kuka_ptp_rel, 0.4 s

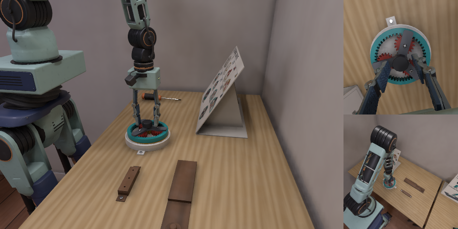R joints 3 40 15 133 -48 12 -35, 362 64 83, 0 0 -100, -100 -1 0, 53. Torso joints 449. Base. Camera 600 -701 466, -17 89 -42, 98 19 -1

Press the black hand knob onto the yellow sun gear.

PTP_REL {A1 12.43, A2 -10.02, A3 15.99, A4 1.05, A5 11.22, A6 11.95, A7 -9.46}
GRIP(96.6)
